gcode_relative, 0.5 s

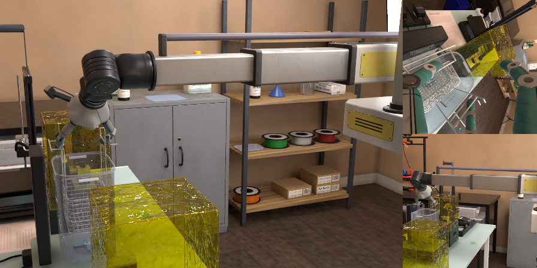R 220 899 379, 75 9 -66, 42 -83 36, 112, tips 0 -67 147, 61 35 147, -46 29 146. Camera -942 1037 650, 91 -35 -24, -36 -93 0

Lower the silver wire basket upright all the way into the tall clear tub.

G91 G1 X0.2 Y0.5 Z-39.0 A0.0 B-0.1 C0.0 S97.1
